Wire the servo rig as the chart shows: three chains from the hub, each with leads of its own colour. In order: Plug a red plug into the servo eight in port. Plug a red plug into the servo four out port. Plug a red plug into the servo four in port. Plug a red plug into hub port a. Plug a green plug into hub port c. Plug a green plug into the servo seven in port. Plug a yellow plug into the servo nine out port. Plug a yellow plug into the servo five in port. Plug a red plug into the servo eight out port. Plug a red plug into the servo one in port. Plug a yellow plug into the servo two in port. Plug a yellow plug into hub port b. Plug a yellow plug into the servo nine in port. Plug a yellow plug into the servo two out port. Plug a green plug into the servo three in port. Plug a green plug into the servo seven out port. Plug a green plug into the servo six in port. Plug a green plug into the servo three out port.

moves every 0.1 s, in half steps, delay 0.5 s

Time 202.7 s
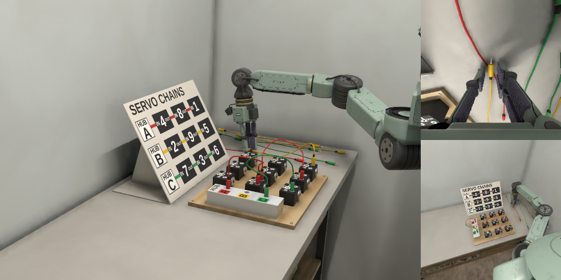C518 R538645691513598488566500576023e615588669

hold
hold
hold
R500500500500500500497
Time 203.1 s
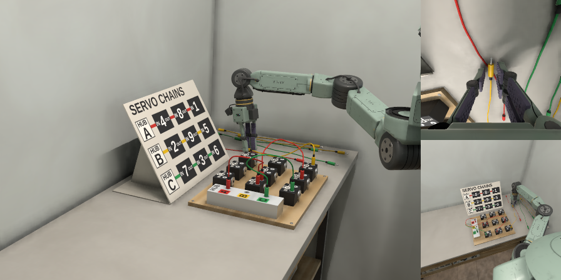C518 R538645691513598488566500576020e615588669

hold
hold
hold
hold
R500500500500500500506
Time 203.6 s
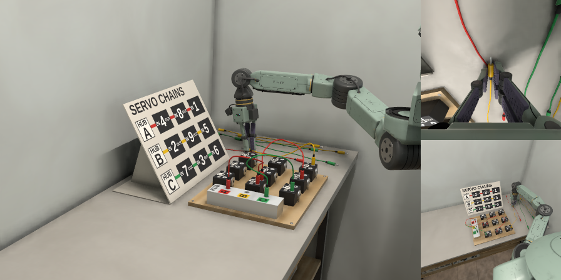C518 R538645691513598488566500576011e615588669

hold
hold
hold
R500500500504500505500
R501500502509500511500
